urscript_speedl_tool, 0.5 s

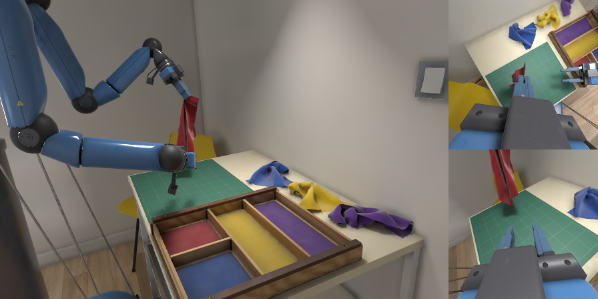R -151 354 975, 6 41 91, 100 1 -7, 40. L -157 153 1200, 53 83 -16, -28 0 -96, 2. Base. Camera 1286, -2 31 95, 100 7 0

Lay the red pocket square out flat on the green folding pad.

speedl(in_tool([-0.014, -0.019, 0.024, 0.00, 0.11, 0.00]), a=5) # right
rq_move(146) # right
speedl(in_tool([-0.004, 0.012, -0.007, -0.15, 0.04, 0.24]), a=5) # left
rq_move(247) # left
set_base([0.000, 0.000, 0.000])
